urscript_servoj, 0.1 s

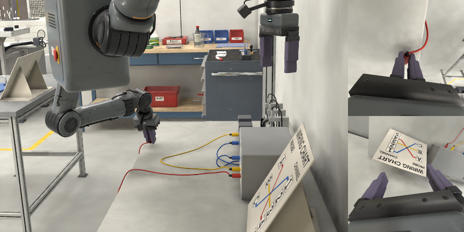R joints -10 135 20 120 -68 40 140, 389 -367 453, 0 0 -100, 0 100 0, 94. L joints -20 2 28 114 -6 -76 30, 331 478 29, 25 28 -93, -74 67 1, 13. Torso joints 559. Base. Camera -266 -1352 643, 35 90 -26, 93 -37 -3
servoj([-0.1716, 2.3606, 0.3460, 2.0907, -1.1919, 0.7003, 2.4439]) # right
rq_move(0) # right
servoj([-0.3511, 0.0271, 0.4812, 1.9858, -0.0965, -1.3294, 0.5169]) # left
rq_move(219) # left
set_torso([0.559])
set_base([0.000, 0.000, 0.0000])

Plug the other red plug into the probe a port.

servoj([-0.3039, -0.0241, 0.5462, 2.0187, -0.1688, -1.3692, 0.4541]) # left
rq_move(255) # left
set_base([0.000, 0.000, 0.0002])
